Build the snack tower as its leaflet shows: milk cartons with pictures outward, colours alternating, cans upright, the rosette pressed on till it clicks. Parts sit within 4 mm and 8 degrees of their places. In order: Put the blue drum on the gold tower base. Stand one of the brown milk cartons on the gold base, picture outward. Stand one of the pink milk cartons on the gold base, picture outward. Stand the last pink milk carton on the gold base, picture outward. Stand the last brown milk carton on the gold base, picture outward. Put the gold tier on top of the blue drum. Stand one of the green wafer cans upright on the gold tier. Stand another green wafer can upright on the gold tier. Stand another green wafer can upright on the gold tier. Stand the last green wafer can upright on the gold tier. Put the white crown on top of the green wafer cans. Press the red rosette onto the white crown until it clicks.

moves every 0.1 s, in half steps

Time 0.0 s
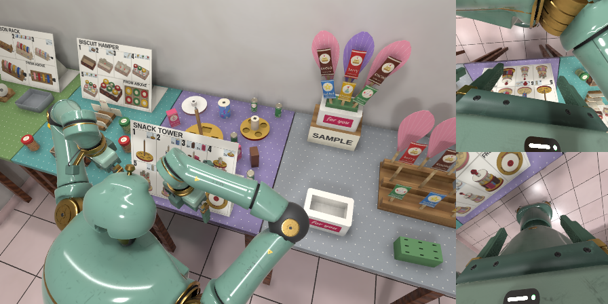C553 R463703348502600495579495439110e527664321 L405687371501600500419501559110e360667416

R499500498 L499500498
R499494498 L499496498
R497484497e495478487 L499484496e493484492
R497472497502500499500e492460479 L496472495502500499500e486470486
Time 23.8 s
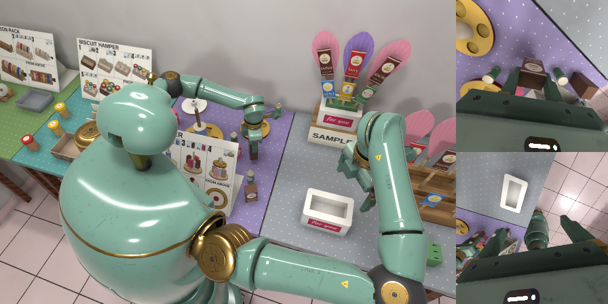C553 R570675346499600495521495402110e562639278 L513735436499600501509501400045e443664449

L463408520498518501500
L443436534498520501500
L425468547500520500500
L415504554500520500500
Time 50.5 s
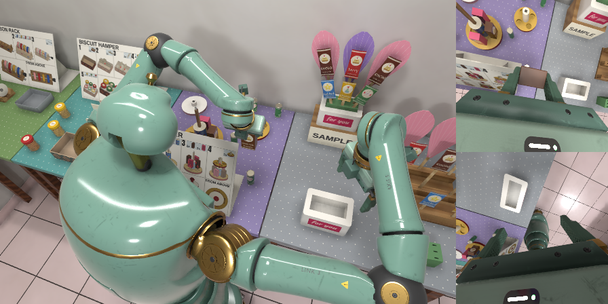C553 R570675346499600495521495402110e562639278 L507680408515590542594501465046e445620432

L439476582500538500500
L435500582500538500500
L434516580501538502500
L432522576501540502500
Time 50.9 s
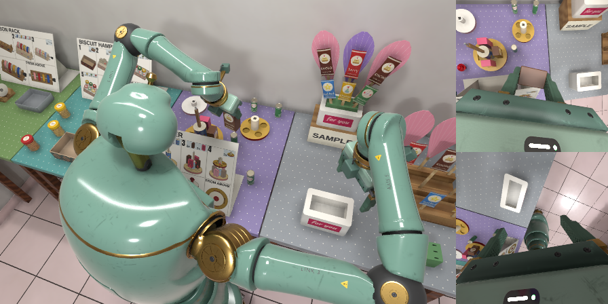C553 R570675346499600495521495402110e562639278 L493678426527590535579501438046e420623449

L428522572500540500500
L423520570500540500500
L416518566500540500500
L412516562500538500500
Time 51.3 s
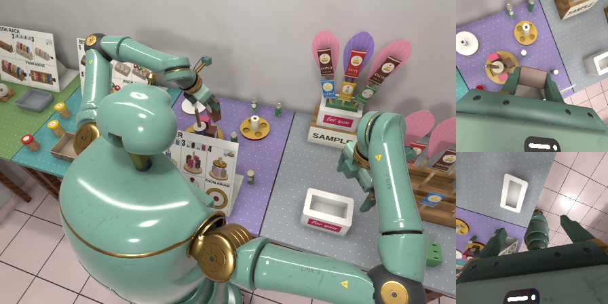C553 R570675346499600495521495402110e562639278 L477683442537590525555500417046e389635456

L411514555501538502500
L412516553501540502500
L414522552500538500500
L414532552500536500500
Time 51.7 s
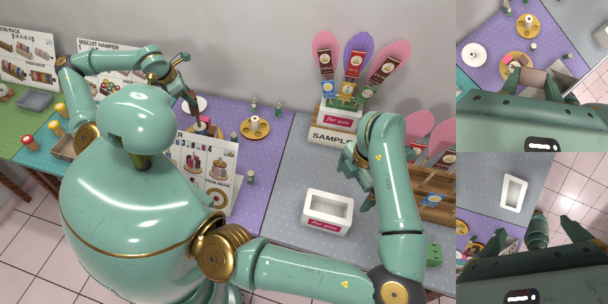C553 R570675346499600495521495402110e562639278 L458687453543589513528500404046e361649450

L425550551501536502500
L441570548501536502500
L462586540501536502500
L478596533503534501500
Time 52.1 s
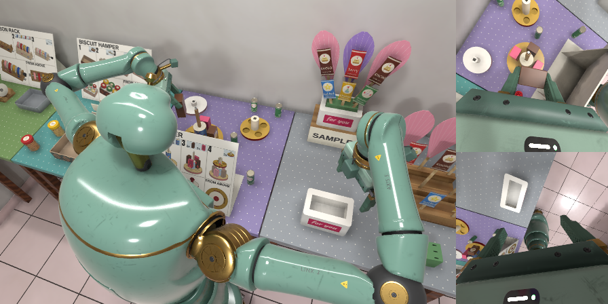C553 R570675346499600495521495402110e562639278 L444703464544590500501500400046e349659442

L493602523502530499500
L505602515500528500500
L511602515500526500500e536502529
L513600514502524499500
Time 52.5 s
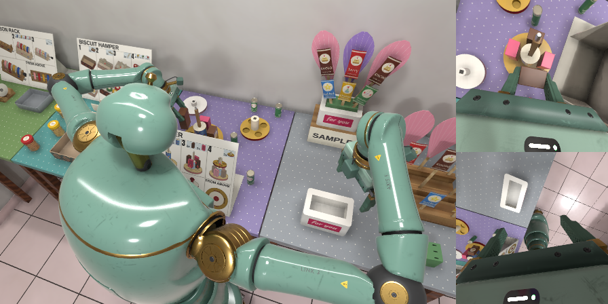C553 R570675346499600495521495402110e562639278 L445726468544589490478500402046e354661446

L510582513503516501500
L507564510501508502500
L504540505
L502520499
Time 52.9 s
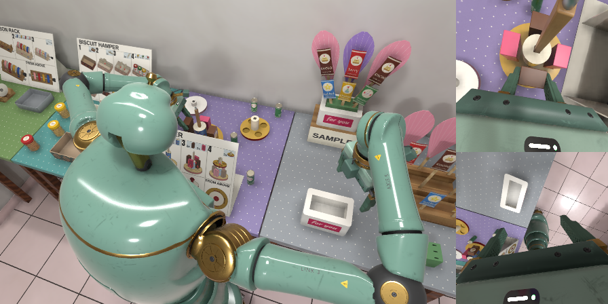C553 R570675346499600495521495402110e562639278 L446741470542590488471500404046e360663450

hold
hold
L500498500
hold
hold
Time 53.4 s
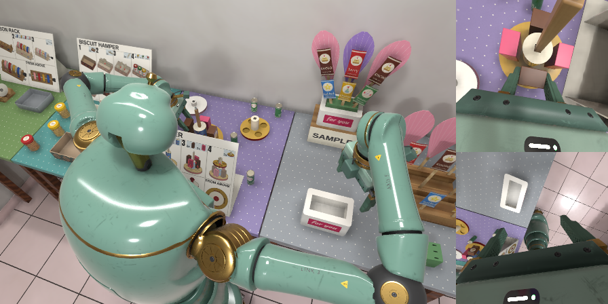C553 R570675346499600495521495402110e562639278 L446742470542590488471501404046e361663451

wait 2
L499500498
L499504498503500501500
L499508498504500503500
L500510500
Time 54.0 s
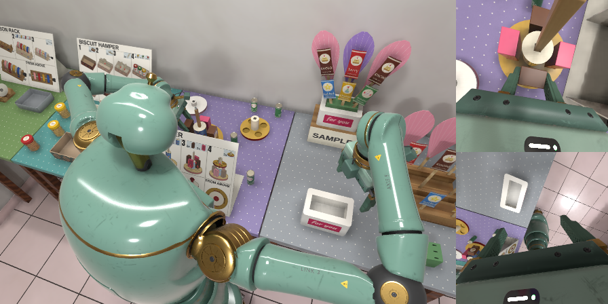C553 R570675346499600495521495402110e562639278 L446743470541590489471502404046e361663451

L500510500
L500510500
L499508498
hold
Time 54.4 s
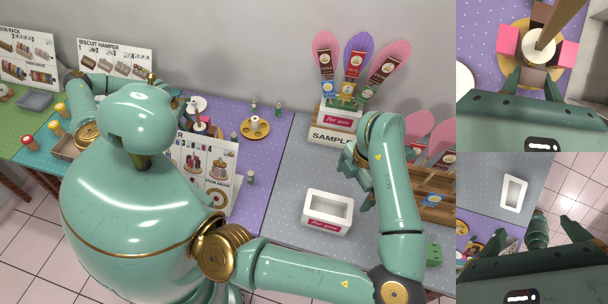C553 R570675346499600495521495402110e562639278 L446746470541591489471502404046e362664451

hold
hold
L500498500500500500515
L500498500500500500509
hold
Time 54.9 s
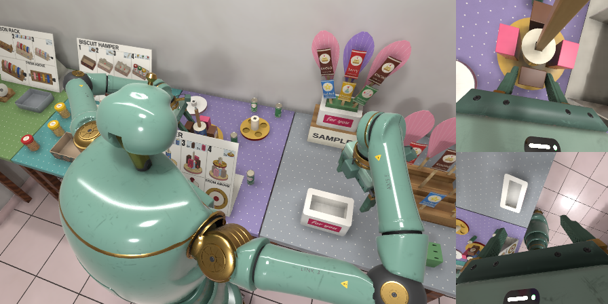C553 R570675346499600495521495402110e562639278 L446746470541591489471502404055e362664451

hold
hold
hold
L499476498
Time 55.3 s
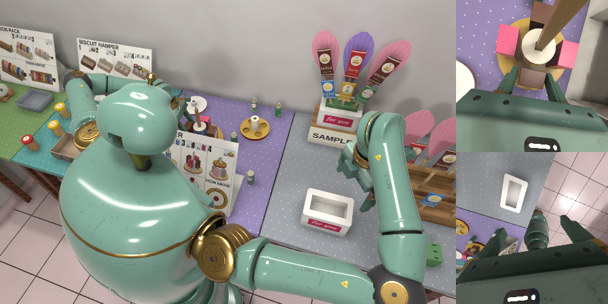C553 R570675346499600495521495402110e562639278 L446745470541591489471502404055e362664451

L503452496
L514434493
L532426489499498503500
L562430486501496506500e542470522
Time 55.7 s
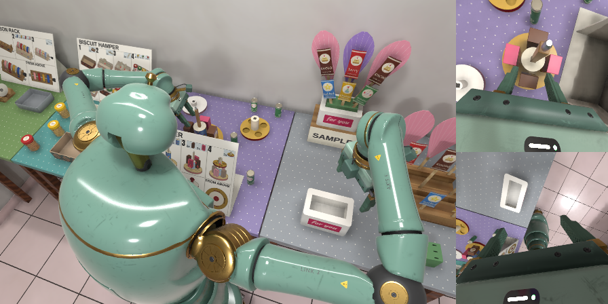C553 R570675346499600495521495402110e562639278 L450732469541591489472501404055e361661451

L588442485502494508503e572466535
L601468489502492508500e598472538
L607492498501492506495e609482534
L609508506501492506500
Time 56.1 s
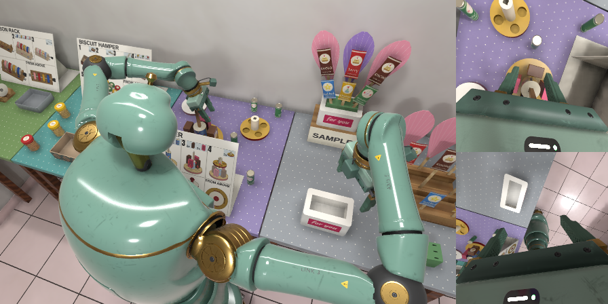C553 R570675346499600494521495402110e562639278 L474725467535593492477500403052e381655459

L609516515502490508500
L608518526503490507500
L605518534503490507500
L602520542503490507500
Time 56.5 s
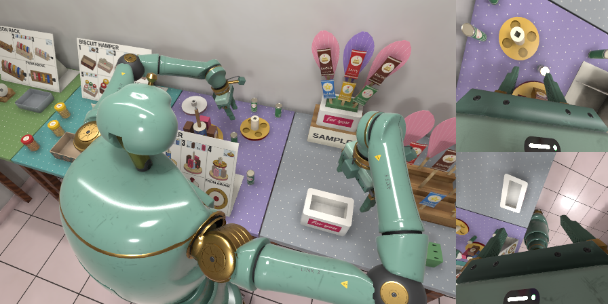C553 R570675346499600494521495402110e562639278 L498729473528596496485500401052e409656461

L597522547503492505500
L589528542502494504500
L575532533504494503500
L550534516
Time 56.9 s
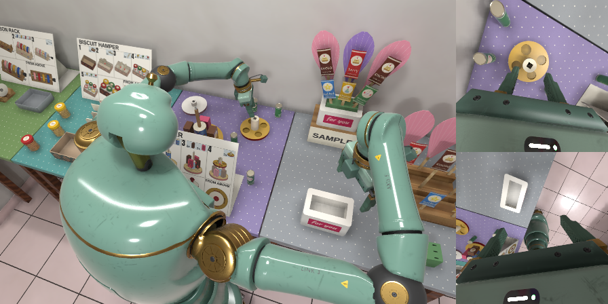C553 R570675346499600494521495402110e562639278 L515735481525597497489500401052e436664453

L524532504503498501500
L507520501
hold
hold
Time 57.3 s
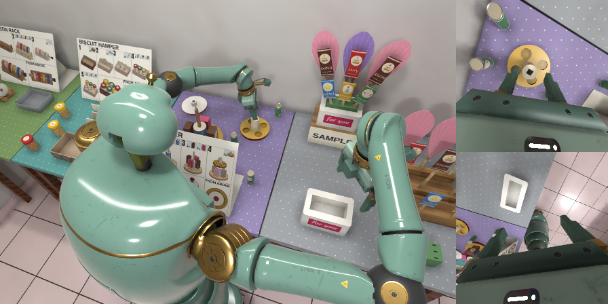C553 R570675346499600495521495402110e562639278 L518739481524597498490501401052e441667450

hold
L500500500
L500500500
hold
hold
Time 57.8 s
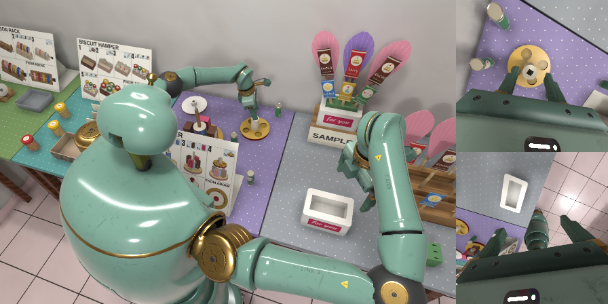C553 R570675346499600495521495402110e562640278 L519739481525597498490501401052e441668450

L499512503
L500526504
L499538503
L499542503
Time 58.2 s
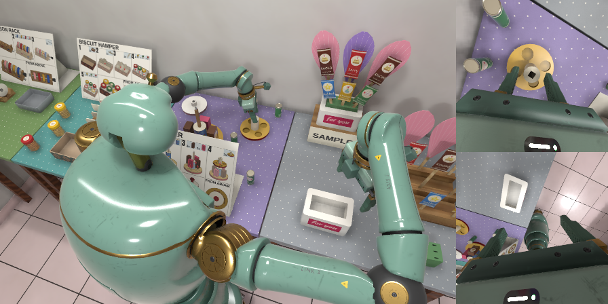C553 R570675346499600495521495402110e562640278 L518744482524597498490501401052e443671448

L500540500
L499534498
L499524498
L500514500
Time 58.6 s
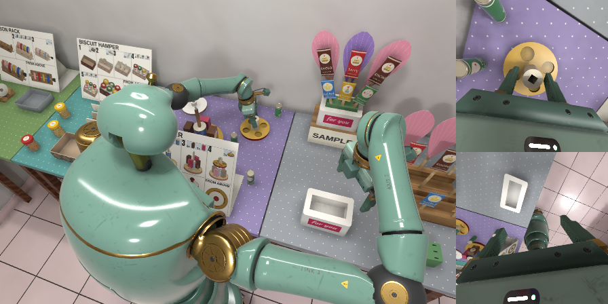C553 R570675346499600495521495402110e562640278 L518753482524597498490501401052e445677445

L500504500
hold
hold
L500500500500500500473
hold
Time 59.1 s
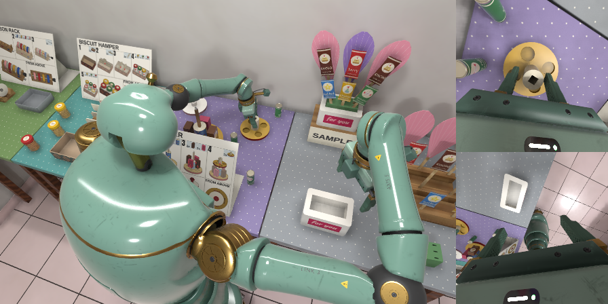C553 R570675346499600495521495402110e562639278 L518753482525597498490501401052e446678445

L499498498
hold
hold
hold
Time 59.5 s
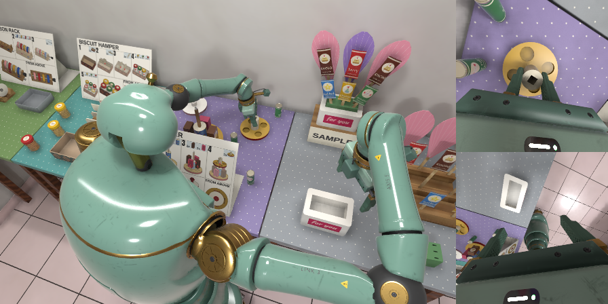C553 R570675346499600495521495402110e562640278 L518753482524597498490501401035e446677445

L497474499
L495446498
L480420496500498500500
L466404489500496500500
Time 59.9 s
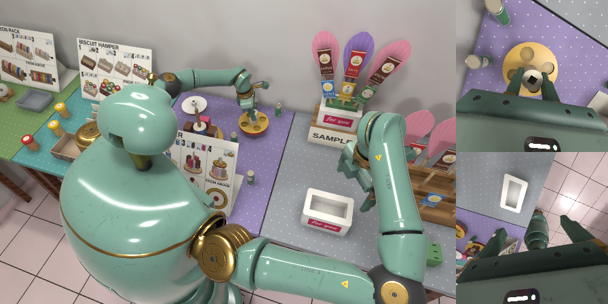C553 R570675346499600495521495402110e562640278 L516740481525597499491502400035e439669450

L456402486498494501500
L448408483498494501500
L440410482498494501500
L433416481498492501500
